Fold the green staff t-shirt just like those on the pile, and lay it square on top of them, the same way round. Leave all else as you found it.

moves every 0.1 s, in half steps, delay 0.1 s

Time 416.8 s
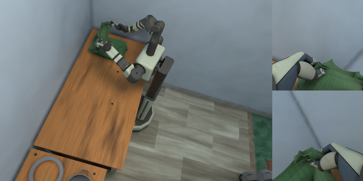C561 R489862631405516475473493596002t514529605i518544606m503542608r489540603e592815610 L475862579496516599600494505000t517471605i518458605m504462605r489462602e497795494

R525518489 L527518490
R522514490500502500500e512518500 L521516492
R518512492e510514499 L518514492
R512506495
R505500496
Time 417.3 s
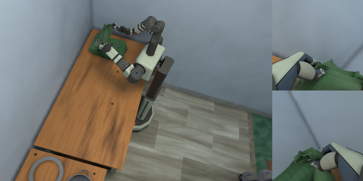C561 R495867630404516475474493596002t514529605i518544606m503542608r489540603e595818610 L481867578496516599600494505000t517471605i518458605m504462605r489462602e497799496

L500498496
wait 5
L500498496
hold
hold
hold
R513502494 L513502494
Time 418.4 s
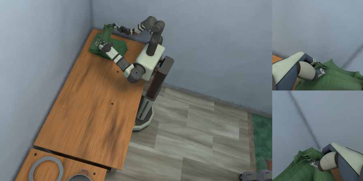C561 R495867630404516475474493596002t514529605i518544606m503542608r489540603e595818610 L481867578496516599600494505000t517471605i518458605m504462605r489462602e497799496

R524508491 L525508489
R533512487 L533514487
R538514483 L537516485
R542518483 L541520485
R544522484 L542522483
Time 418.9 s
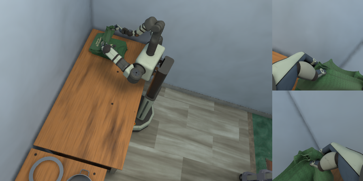C561 R502871627404516475474493596002t514529605i518544606m503542608r489540603e598819610 L488871575496517599600494505000t517471605i518458605m504462605r489462602e497802496

R544524484 L544524484500502500500
R543528482 L544528484
R542528483 L543530486
R540530487 L540532487
R538530488502498501500 L536530486
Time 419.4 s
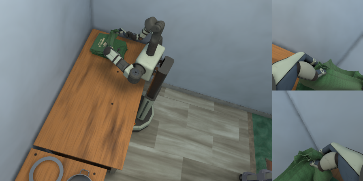C561 R513878624404516475474493596002t514529605i518544606m503542608r489540603e602823610 L499878572497517599600494504000t517471605i518458605m504462605r489462602e498810498

R533528487 L532528489
R527524490500500500500 L529524490
R521518492 L524520491
R513508494 L513510494
R507502497
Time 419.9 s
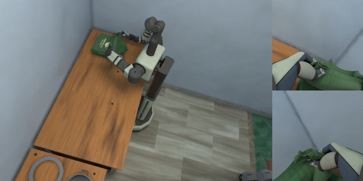C561 R520885622405516475473493596002t514529605i518544606m503542608r489540603e603828608 L506885570497517599600494504000t517471605i518458605m504462605r489461602e501818500

hold
hold
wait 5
L500500496
hold
Le497502493
